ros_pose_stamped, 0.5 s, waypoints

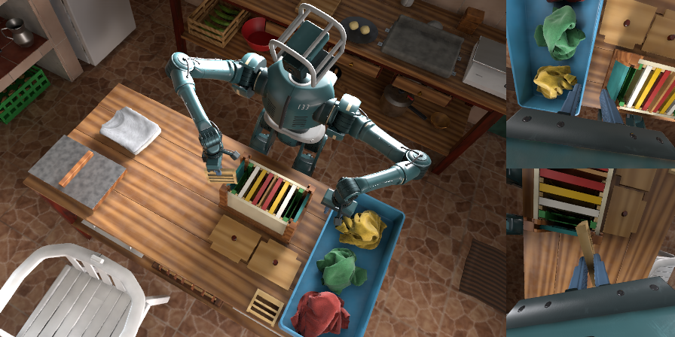R 450 -121 290, -1 14 -99, 91 41 5, 13. L 402 335 303, 0 0 -100, -1 -100 0, 36. Base. Camera 1020 252 1548, -45 -18 -88, -47 88 6
right_pose: {position: {x: 0.4499, y: -0.1211, z: 0.2900}, orientation: {x: -0.540, y: -0.838, z: -0.057, w: 0.044}}
right_gripper: {position: 0.0128}
left_pose: {position: {x: 0.4017, y: 0.3345, z: 0.3028}, orientation: {x: -1.000, y: 0.006, z: 0.002, w: 0.001}}
left_gripper: {position: 0.0357}
base: {forward: 0.0000, left: 0.0000, turn_left: 0.000}

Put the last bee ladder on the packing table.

right_pose: {position: {x: 0.4955, y: -0.1496, z: 0.2670}, orientation: {x: -0.751, y: -0.644, z: -0.079, w: 0.126}}
right_gripper: {position: 0.0000}
left_pose: {position: {x: 0.4016, y: 0.3345, z: 0.3030}, orientation: {x: -1.000, y: 0.006, z: 0.002, w: 0.001}}
base: {forward: 0.0000, left: -0.0002, turn_left: 0.000}
